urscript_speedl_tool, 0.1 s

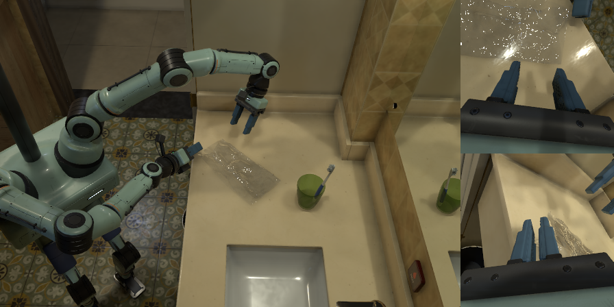R -107 1142 979, 57 30 76, 65 -73 -20, 12. L 45 1076 1023, -34 88 -32, -69 0 73, 50. Camera 1961, 1 77 64, 100 -1 0

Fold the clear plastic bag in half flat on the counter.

speedl(in_tool([0.006, 0.006, -0.071, 0.00, 0.00, 0.00]), a=5) # right
rq_move(223) # right
speedl(in_tool([0.000, 0.000, 0.000, 0.00, 0.00, 0.00]), a=5) # left
rq_move(118) # left
